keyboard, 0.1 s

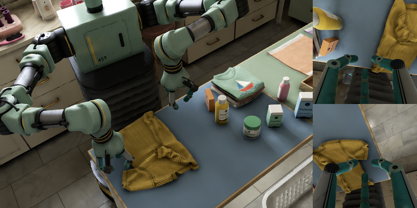R -219 782 552, 6 100 8, -93 2 38, 38, tips 0 -27 146, 23 13 146, -23 13 147. L -17 752 775, 3 100 3, -31 4 -95, 38, tips 0 27 147, 23 -14 147, -23 -13 147. Base. Camera 1704, -9 70 71, 99 12 0

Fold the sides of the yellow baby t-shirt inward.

R> d2 f4 s4 k1 q1 L> d1 w4 q1
